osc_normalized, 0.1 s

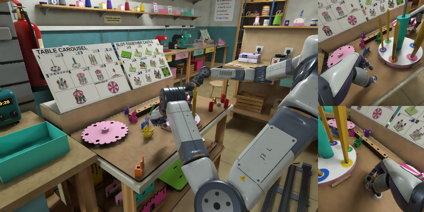R 637 -169 35, -18 33 -93, 87 49 0, 9, tips 15 28 124, 16 60 125, 7 44 72, -10 41 63, -21 39 57. L 504 188 88, -6 -36 -93, -98 18 0, 11, tips 15 -28 125, 15 -65 126, 6 -43 74, -10 -40 66, -22 -39 59. Base. Camera 106 754 471, 57 -72 -39, -78 -62 0

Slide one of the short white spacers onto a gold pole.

[0.020, 0.032, 0.107, 0.000, 0.000, 0.000, 1.00, 0.000, 0.000, 0.000, 0.000, 0.000, 0.000, 0.000, 0.000, 0.000, 0.000, 0.000, 0.000, 0.002, 0.003, -0.007, 0.000, 0.000, 0.000, 0.000, 0.000, 0.000, 0.78, 0.000, 0.000, 0.000, 0.000, 0.000, 0.000, 0.000, 0.000, 0.000, 0.000, 0.000, 0.000, 0.000, 0.000, 0.000, 0.000, 0.000, 0.000]
